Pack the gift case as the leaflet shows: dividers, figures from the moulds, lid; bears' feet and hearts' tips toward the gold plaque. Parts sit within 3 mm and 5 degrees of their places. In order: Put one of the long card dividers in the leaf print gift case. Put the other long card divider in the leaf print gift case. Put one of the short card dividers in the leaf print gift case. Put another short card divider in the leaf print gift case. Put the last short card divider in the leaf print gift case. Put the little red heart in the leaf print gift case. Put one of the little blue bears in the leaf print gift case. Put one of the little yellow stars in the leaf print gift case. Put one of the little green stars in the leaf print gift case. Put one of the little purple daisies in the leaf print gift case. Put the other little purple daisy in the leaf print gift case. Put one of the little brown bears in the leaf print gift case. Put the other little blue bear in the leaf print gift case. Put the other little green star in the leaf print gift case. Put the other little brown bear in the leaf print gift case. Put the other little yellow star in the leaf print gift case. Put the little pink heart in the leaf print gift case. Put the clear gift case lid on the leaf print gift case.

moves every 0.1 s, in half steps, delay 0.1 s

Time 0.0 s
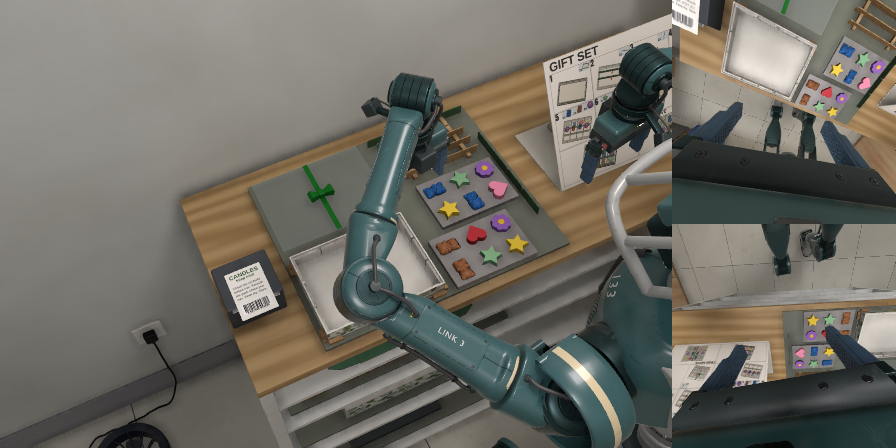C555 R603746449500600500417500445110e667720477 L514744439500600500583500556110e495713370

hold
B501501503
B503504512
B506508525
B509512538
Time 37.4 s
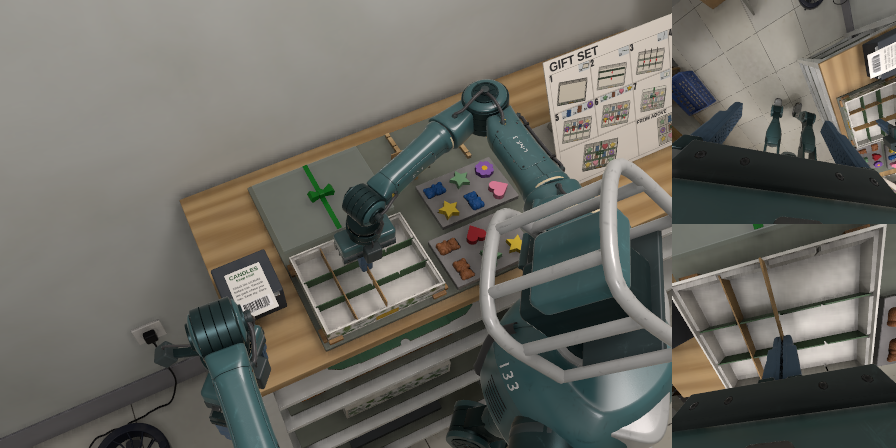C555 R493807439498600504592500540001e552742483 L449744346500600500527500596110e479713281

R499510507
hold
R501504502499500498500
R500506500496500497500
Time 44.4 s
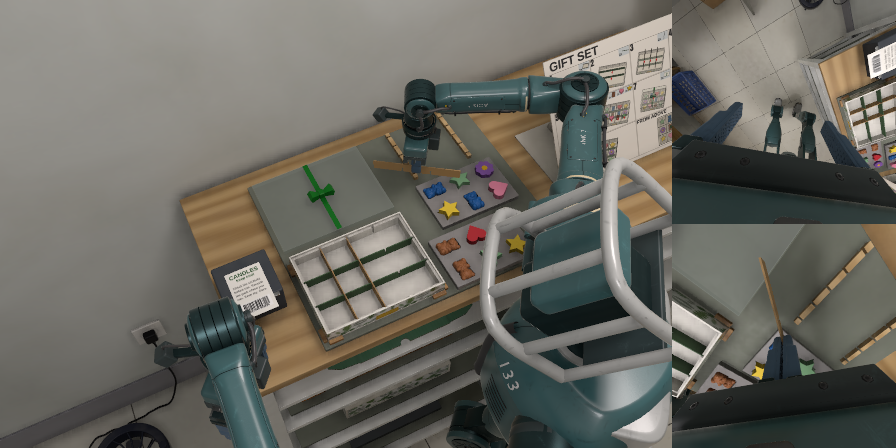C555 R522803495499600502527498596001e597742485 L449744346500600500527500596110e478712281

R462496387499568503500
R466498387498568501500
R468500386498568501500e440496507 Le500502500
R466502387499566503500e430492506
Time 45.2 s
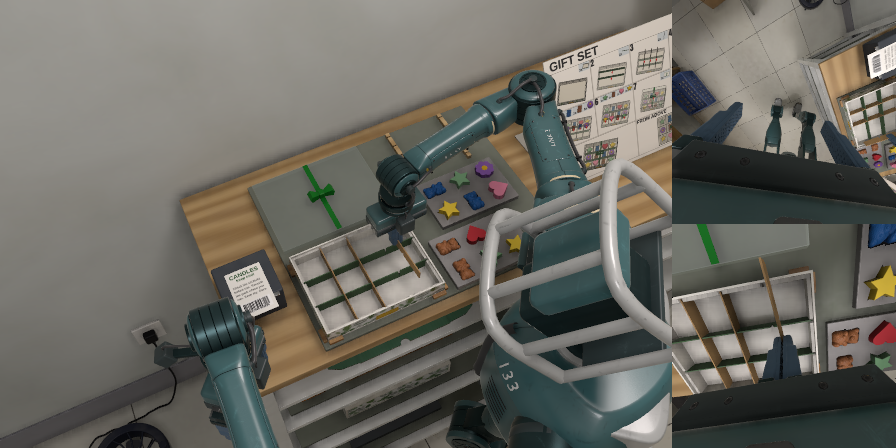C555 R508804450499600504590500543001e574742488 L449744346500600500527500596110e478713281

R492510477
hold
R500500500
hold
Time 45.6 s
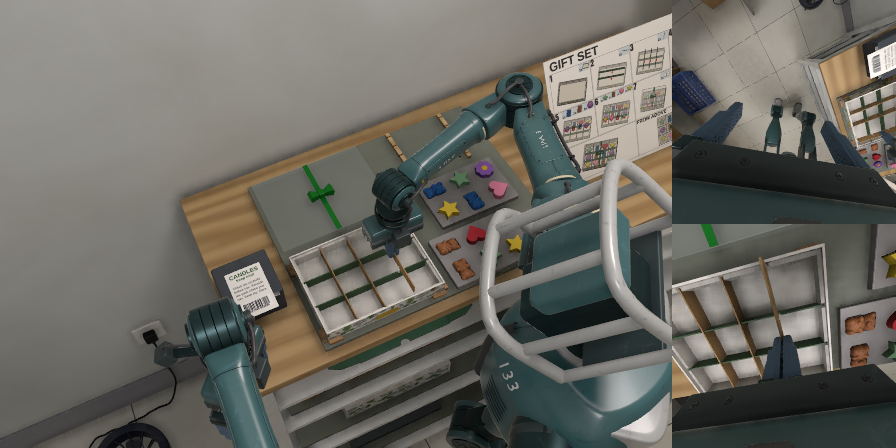C555 R507806446499600503591500541001e569743487 L449744346500600500527500596110e478713281

hold
R500508500
R500516500
R502516499
R501510497
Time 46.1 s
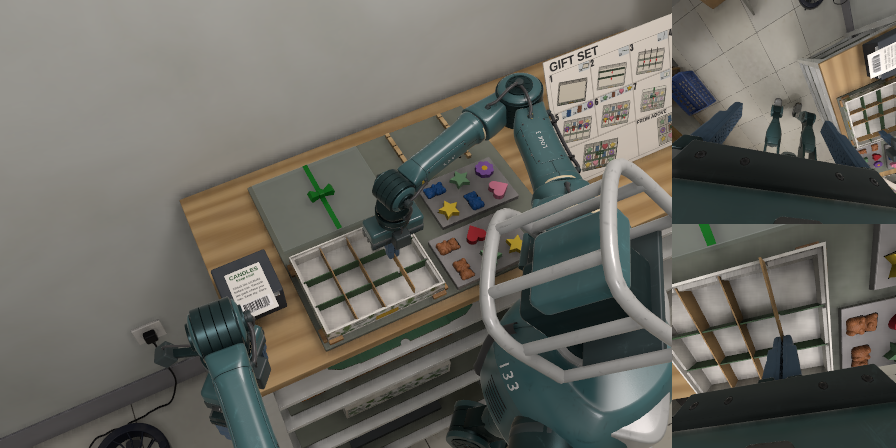C555 R507808446499600503591500541001e569743487 L449744346500600500527500596110e478713281

R499508498497500499500
R498510501495500498500
R499516503495500498500
R502520504
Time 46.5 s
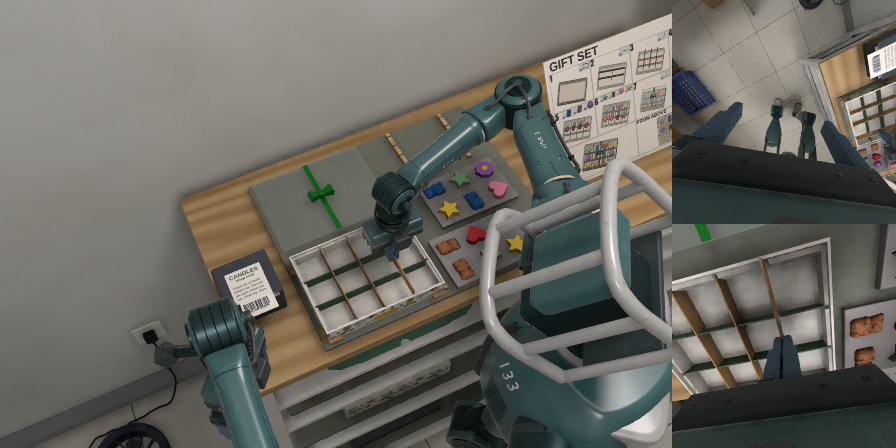C555 R507810446499600501591500541001e569744487 L449744346500600500527500596110e478713281

R501524502
R500526500
R500520500
R500514500500500500500
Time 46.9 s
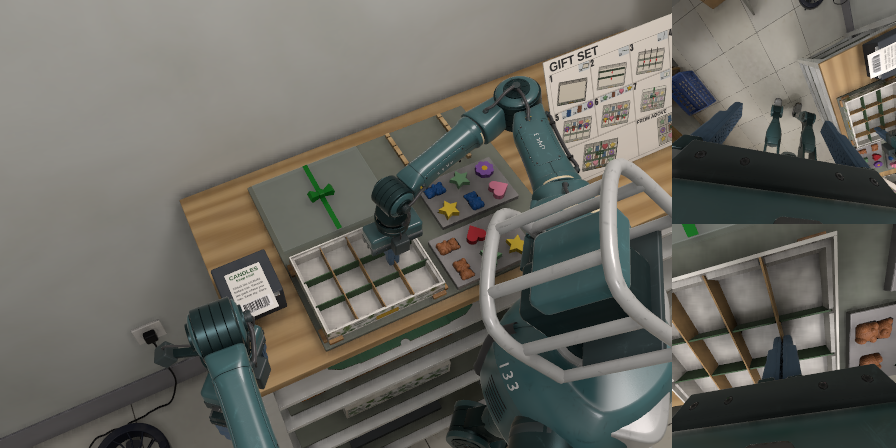C555 R507814446500600500591500540001e569745487 L449744346500600500527500596110e478713281

hold
R500504500
hold
hold
R500504500500500500515
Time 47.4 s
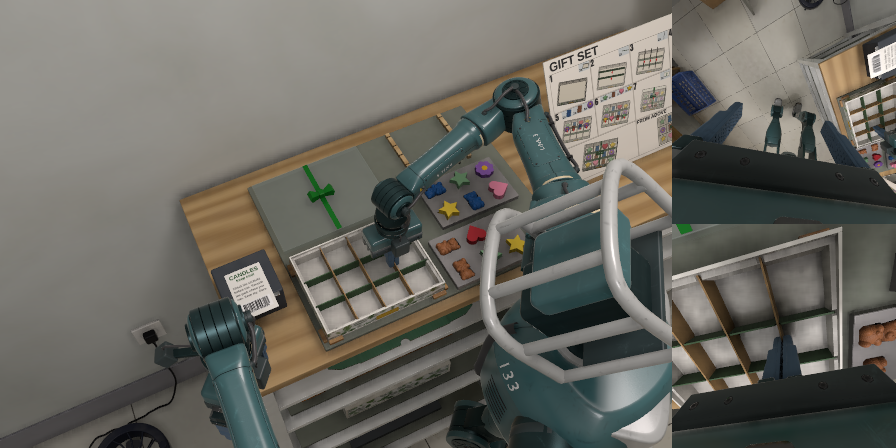C555 R507816446500600500591500540001e568746487 L449744345500600500527500596110e478713281

R500504500500500500511
hold
hold
R500494500
R500484500
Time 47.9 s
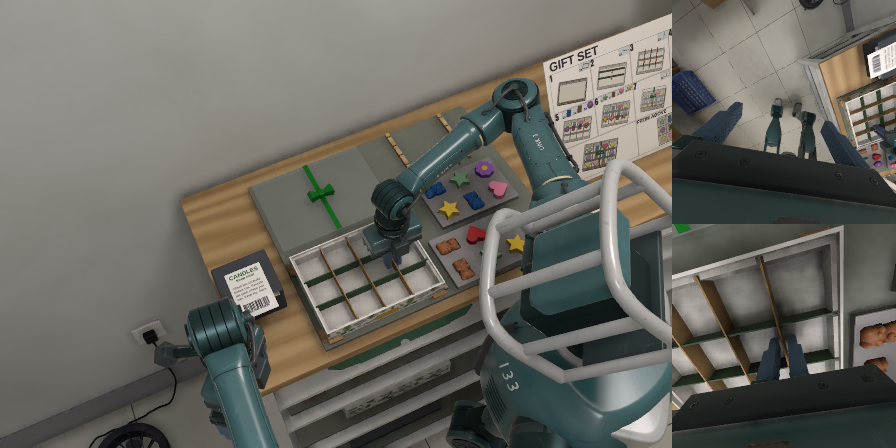C555 R507816446500600500591500540012e568746487 L449744346500600500527500596110e478713281

R498470501
R498458501
R497450499
R496444497
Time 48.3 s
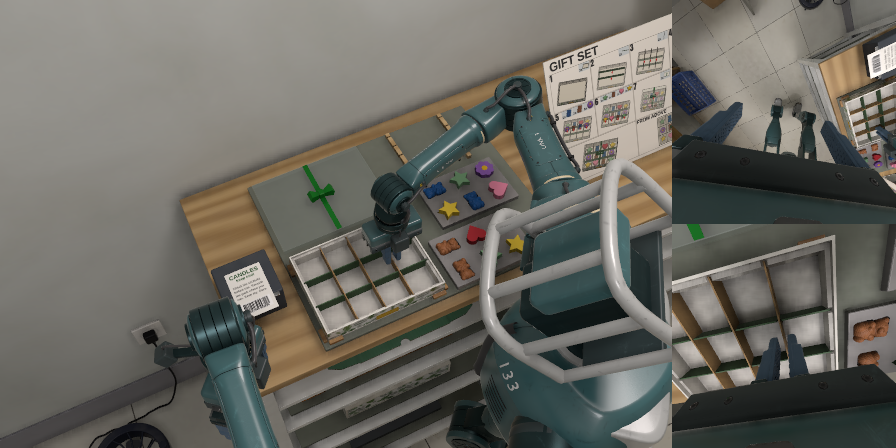C555 R507811446500600500591500540012e569745487 L449744346500600500527500596110e478713281

R498448496
R502460499
R503476501
hold
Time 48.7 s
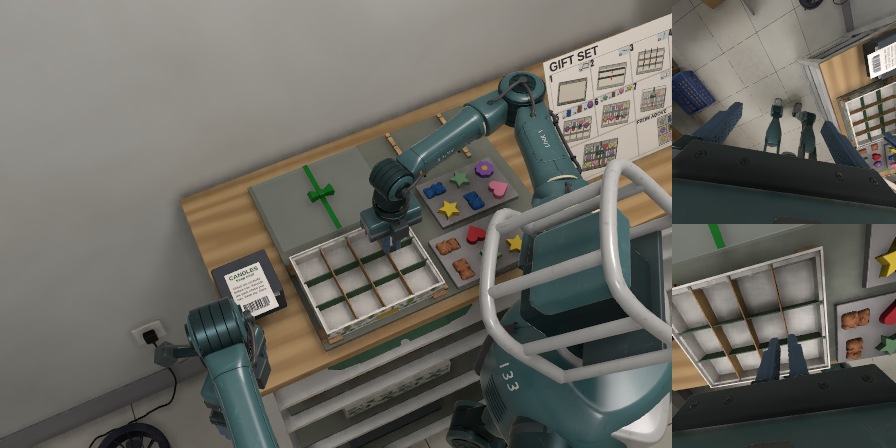C555 R506800446500600500591500540012e569742487 L449744346500600500527500596110e478713281

hold
hold
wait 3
R497500499
hold
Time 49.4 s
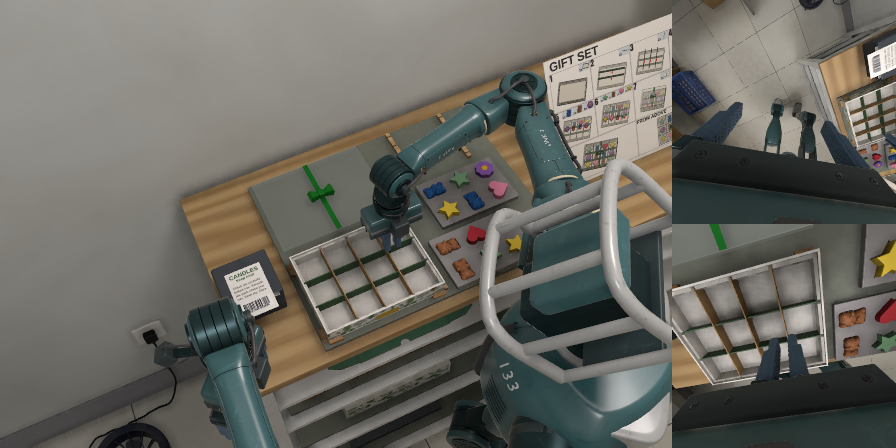C555 R506799446500600500591500540012e570742487 L449744346500600500527500596110e478713281

hold
hold
B501501497
B504505489
B509512478
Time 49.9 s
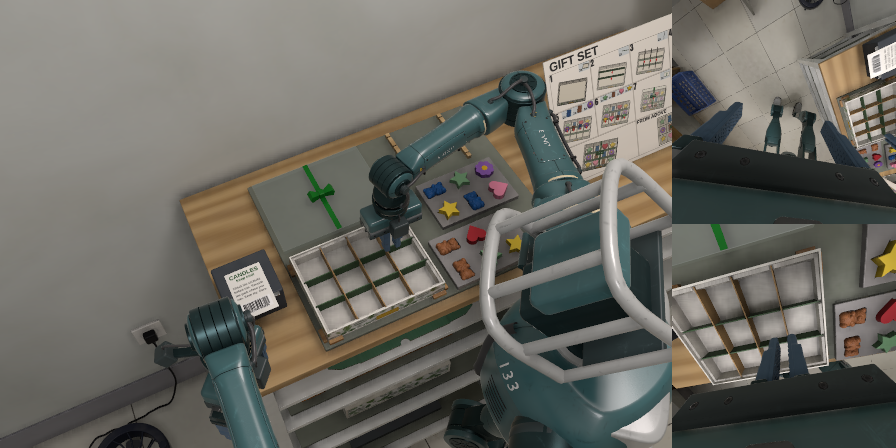C555 R506799446500600500592500540012e569742487 L449744346500600500527500596110e478713281

R500502500 B514519466
B519524455
B523528446
B525531440
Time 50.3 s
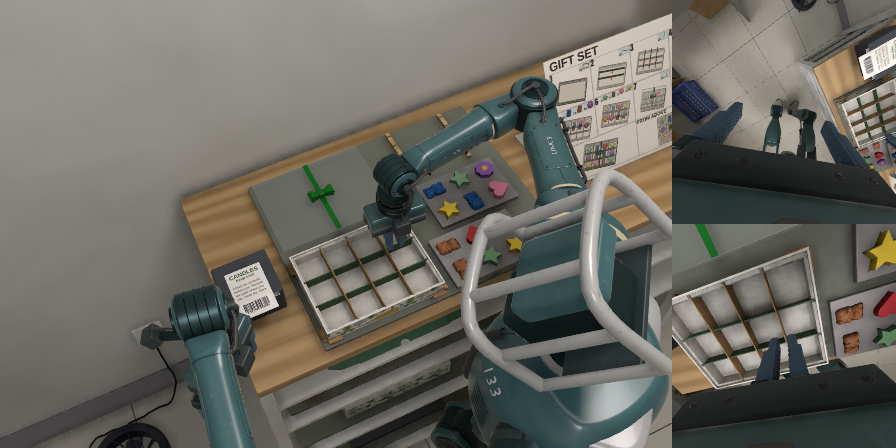C555 R508799447500600500595500532012e575742482 L442744352500600500536500593110e465713285

B527534435
B528535432
B529534433
B528533435
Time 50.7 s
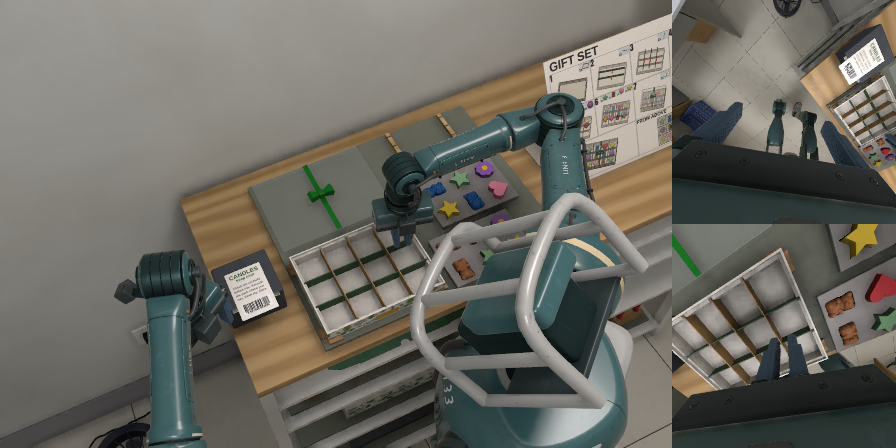C555 R512799447500600500599500514012e584742470 L429744367500600500552500585110e440713296

B526531439
B522528445
B519524454
B514518465
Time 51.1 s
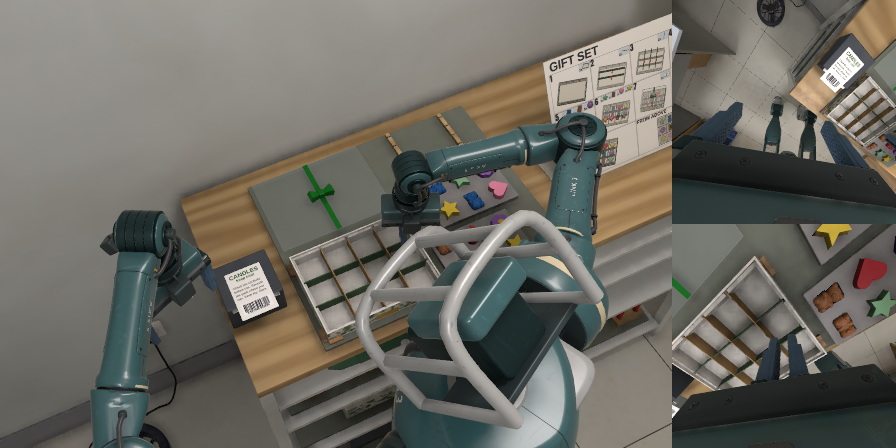C555 R516799448500600500600500496012e591742457 L420744383500600500567500575110e418713312

B510513476
B504506488
hold
hold
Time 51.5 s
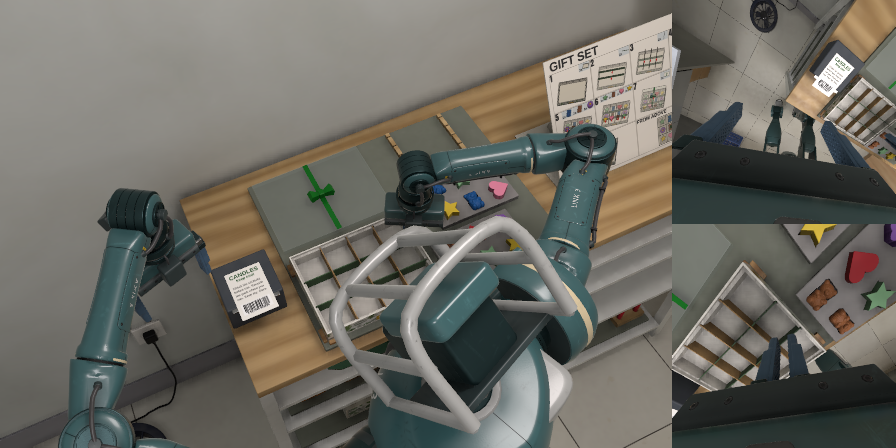C555 R517799448500600500599500488012e593742451 L417744391500600500572500569110e410713320

hold
hold
R511504503500502500539
R530508509500506500500
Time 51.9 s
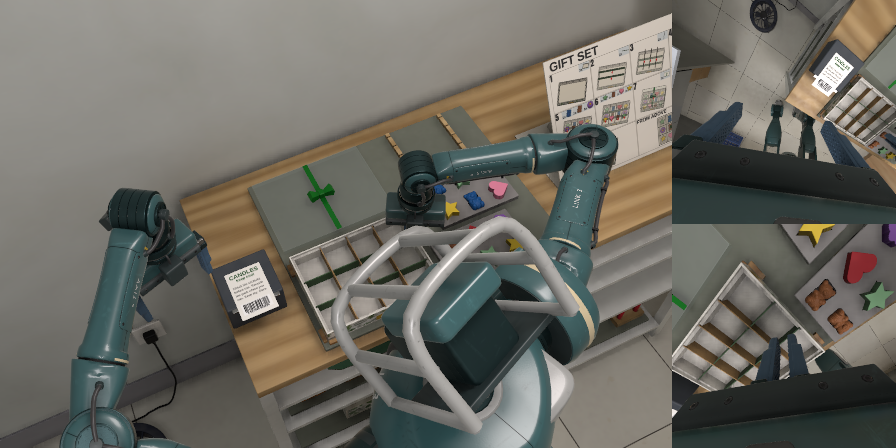C555 R518799448500600500599500488012e593742451 L417744391500600500572500569110e410713320

R555512518500512500500
R576516527500516500500
R591522533500518500500
R594526536500518500500
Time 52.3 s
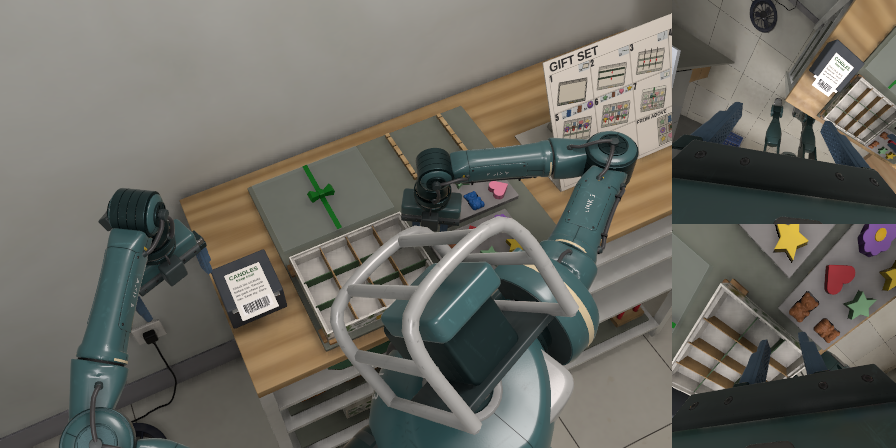C555 R528802451500600500598500481044e603743446 L417744391500600500572500569110e410713320

R591528535499516498500
R582524531502512499500
R562518521502508499500
R542512514
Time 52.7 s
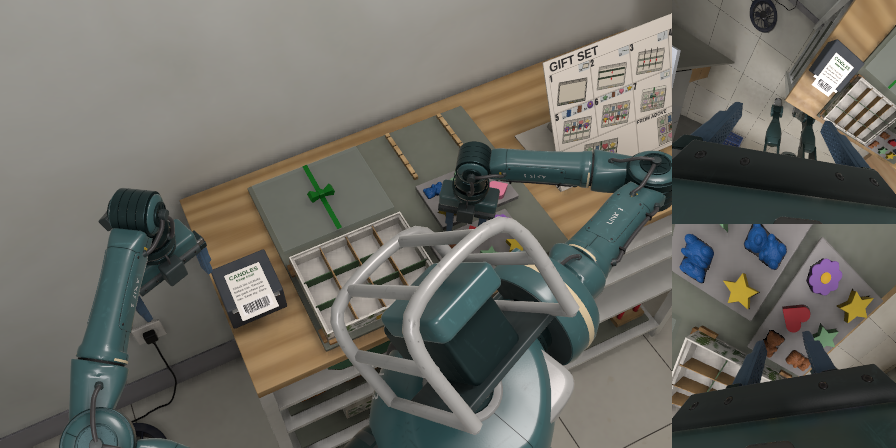C555 R547807458500600500595500470051e618743434 L417744391500600500572500569110e410713320

R520506507
hold
R500500500
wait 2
R500508500
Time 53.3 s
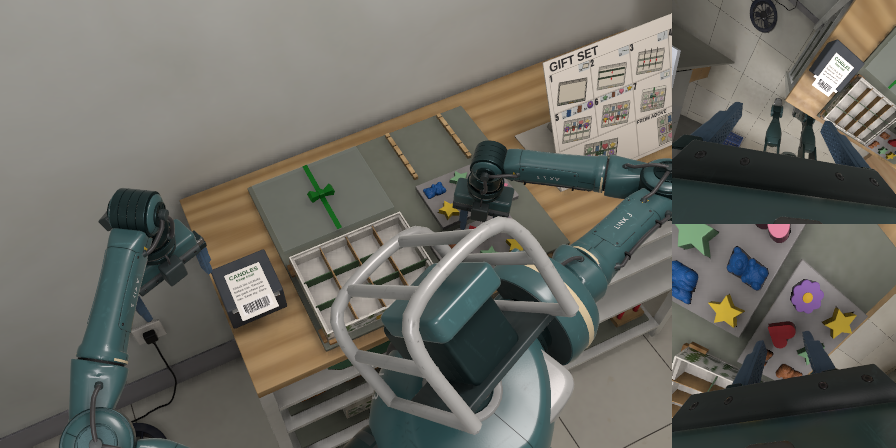C555 R552809460500600500595500468051e621743431 L417744391500600500572500569110e410713320

R501518502
R502528504
R502532504
R499526503
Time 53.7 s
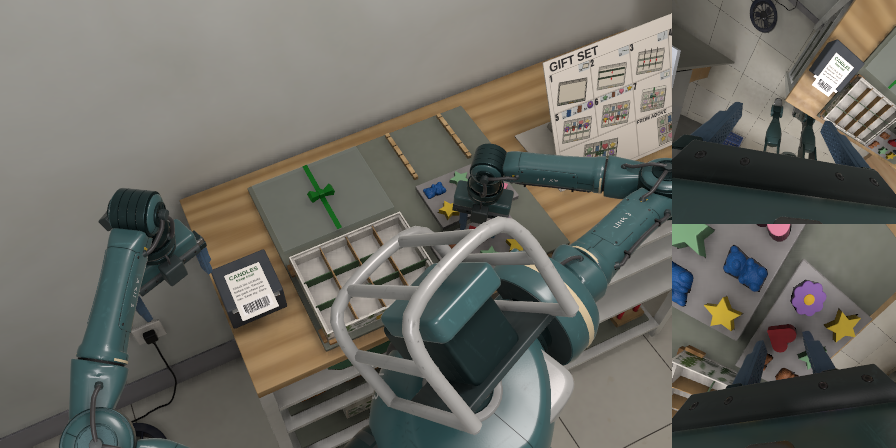C555 R553812461500600500595500468051e620743431 L417744391500600500572500569110e410713320

R499514503500500500478
hold
R498498501
hold
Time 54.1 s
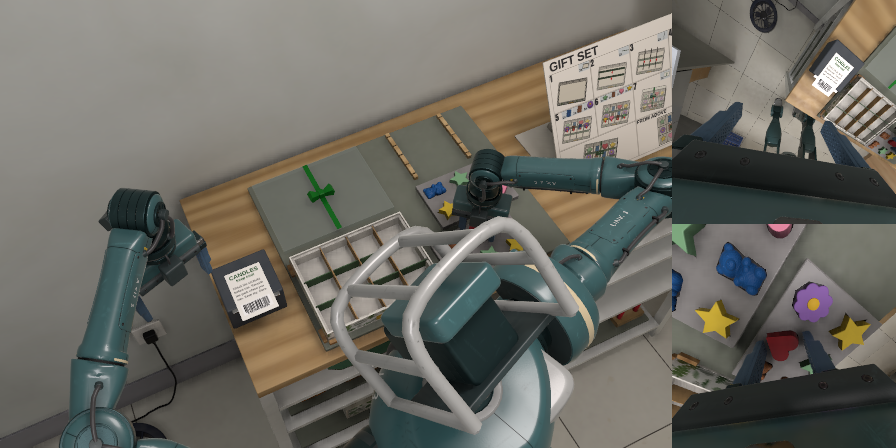C555 R553816461500600500595500468051e620743432 L417744391500600500572500569110e410713320

R498494501
R500482500
R500466500
R496452500500492500500
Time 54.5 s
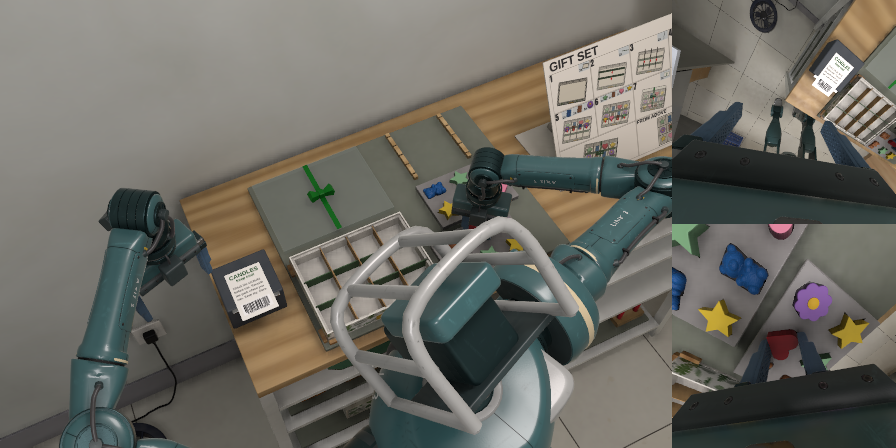C555 R552814461500600500595500468037e620743432 L417744391500600500572500569110e410713320

R488448502500478500500
R475464500500456500500
R462488498500436500500
R457500496500426500500
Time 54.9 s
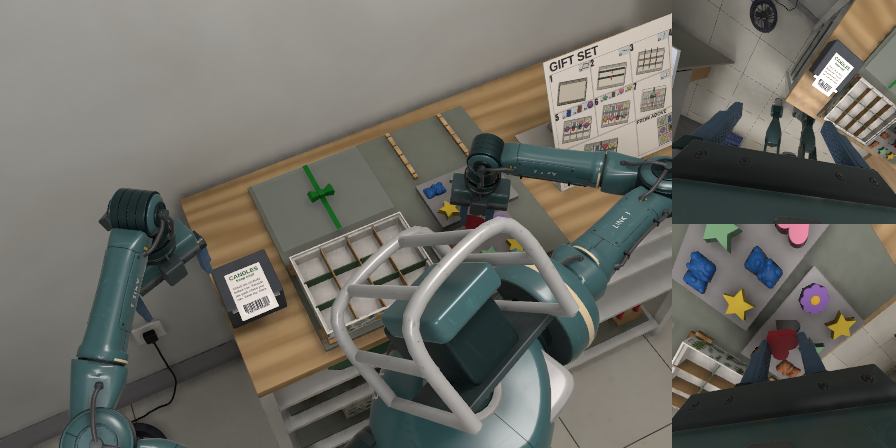C555 R550805461500600500599500484037e619743433 L417744391500600500572500569110e410713320

R457500496500424500500
R457500496500422500500
R454500495500422500500
R452500496500422500500
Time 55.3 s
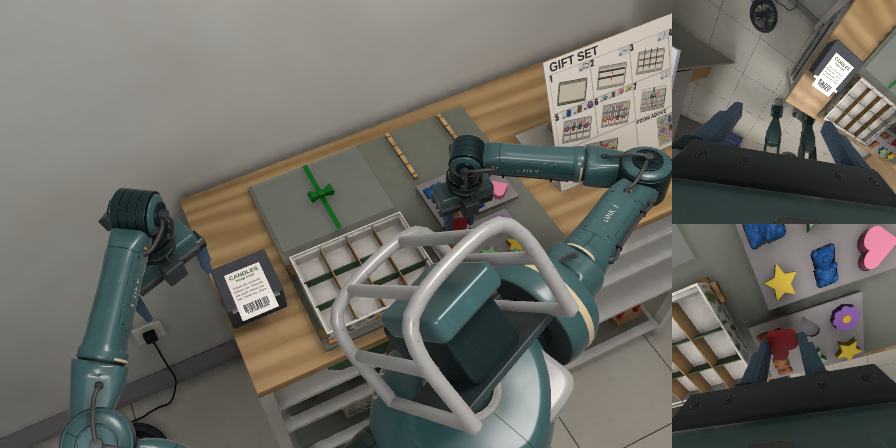C555 R540805460500600500589500545037e611744441 L417744391500600500572500569110e410713320

R453498498500422500500e462496530 Le500500500
R455498497500422500500e462492527
R455496497501422502500
R457500496498420501500
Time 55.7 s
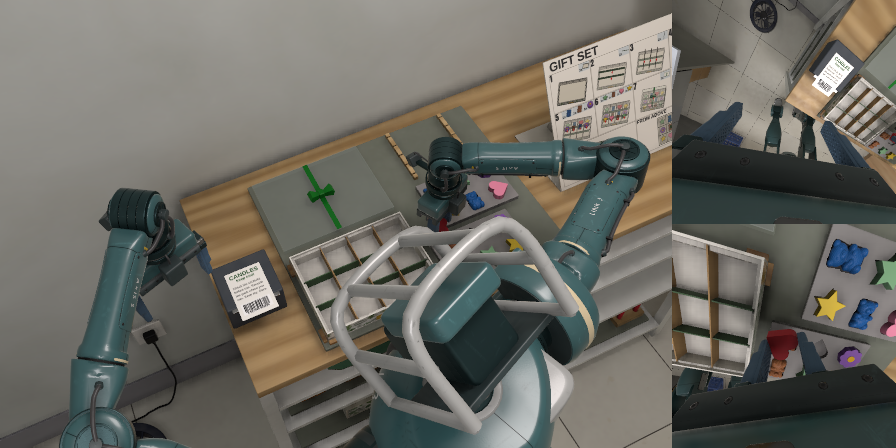C555 R531804460500600500557500582037e604743445 L417744391500600500572500569110e410713320

R455502497500422500500
R453502498500420500500
R453502498500422500500
R453500498500422500500
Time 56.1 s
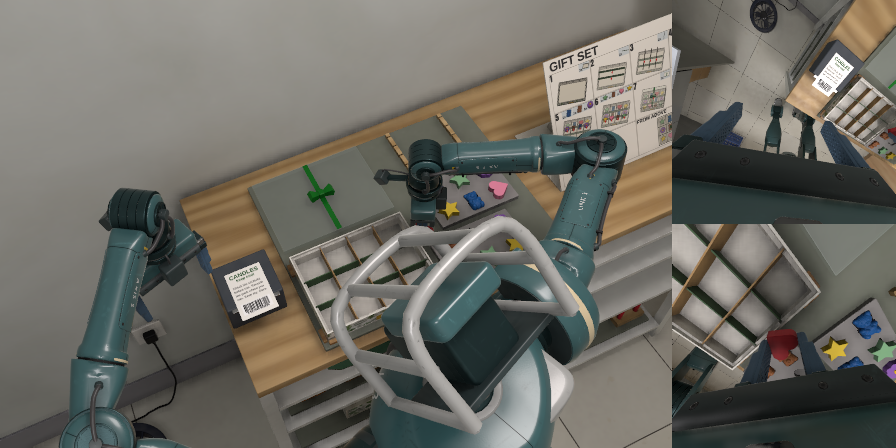C555 R522804459500600500504500600037e596743450 L417744391500600500572500569110e410713320

R455500497501422502500e458496518
R455500497501422502500e457492517
R454498495500420500500
R454498495500420500500
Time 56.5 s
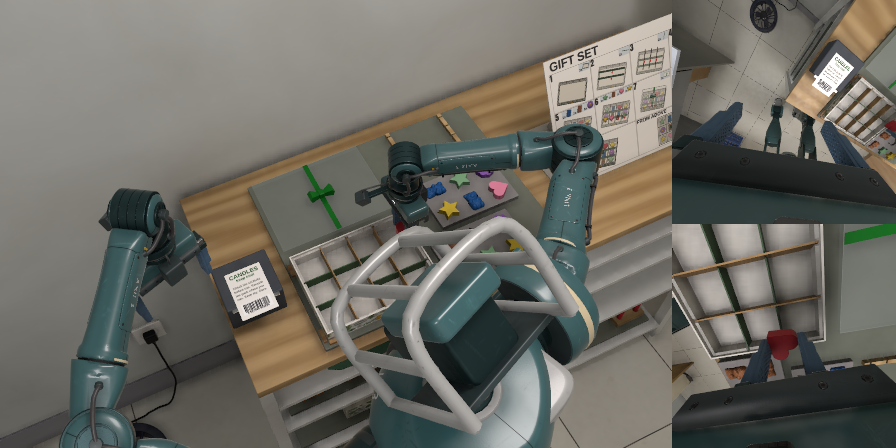C555 R512805459500600500449500586037e587743454 L417744391500600500572500569110e410713320

R455500497500422500500
R451506497500430500500
R445508495500442500500
R450510495500464500500
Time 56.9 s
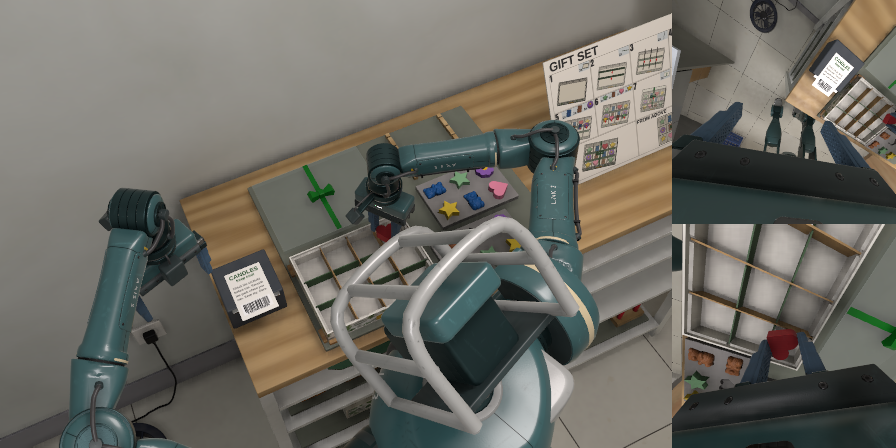C555 R502805458500600500412500547037e577743457 L417744391500600500572500569110e410713320

R460510497501484502500
R477508499
hold
hold
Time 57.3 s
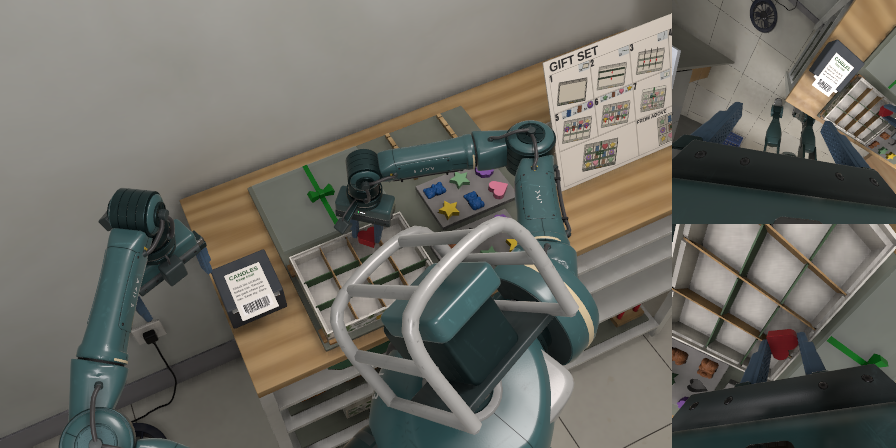C555 R494807457500600500405500531037e569744458 L417744391500600500572500569110e410713320

hold
hold
R500514500499506498500
R499526498499510498500
R496534497500508500500
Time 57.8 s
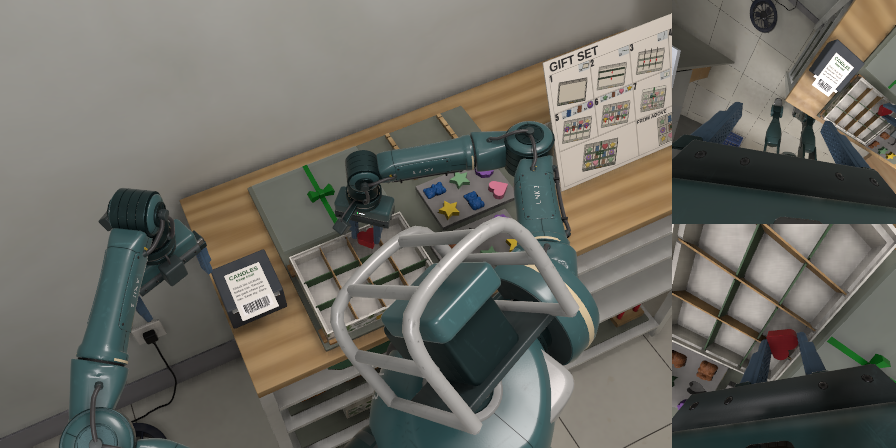C555 R494809457500600500406500534037e569745458 L417744391500600500572500569110e410713320

R496530500
R498524501500498500500
R498518501500494500500
R498512501500492500500
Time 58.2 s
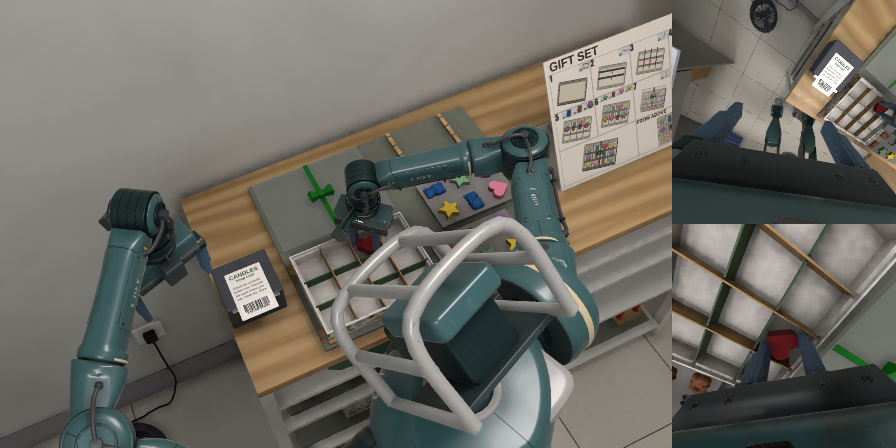C555 R493814457500600500406500535037e567747458 L417744391500600500572500569110e410713320

R501510502500494500500
R501506502500496500500
hold
hold
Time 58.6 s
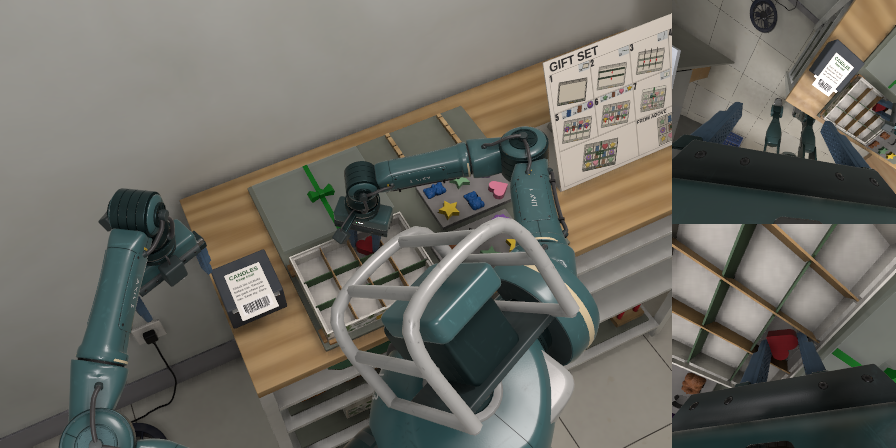C555 R493815457500600500405500531037e567748458 L417744391500600500572500569110e410713320

R504504503
R504504503500500500514
R504504503500500500504
hold
hold
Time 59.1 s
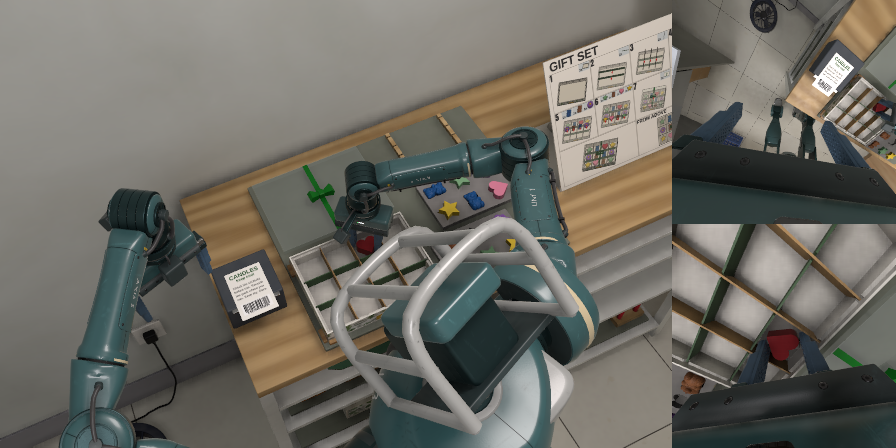C555 R493816458500600500405500531041e567748458 L417744391500600500572500569110e410713320

R500498500501500502500
R500496500504500512500
R498492501508500523500
R500490500509500529500
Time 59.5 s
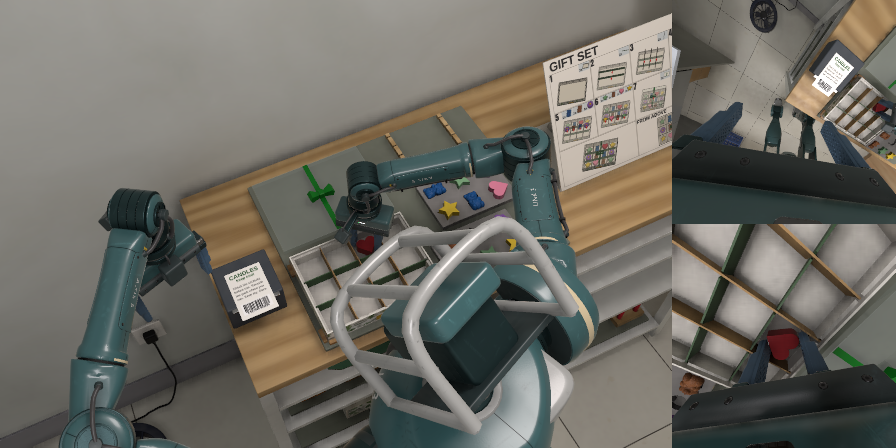C555 R493816458497600501405497531041e569748458 L417744391500600500572500569110e410713320

R498490501508500527500e548492492
R494494501505500518500e525492496
R492498502
R494500501
